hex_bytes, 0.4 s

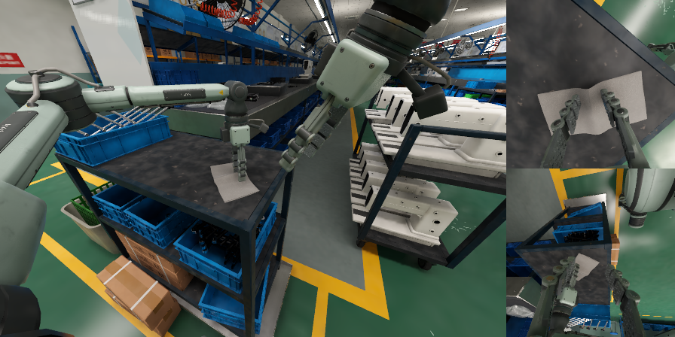R 85 130 271, -29 91 29, -70 0 -71, 61. L -46 294 475, 0 100 0, 37 0 -93, 41. Camera 1175, 0 51 86, 100 0 0

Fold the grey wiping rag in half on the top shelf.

8008008008008008007977FA7FB7FF800800800B6B
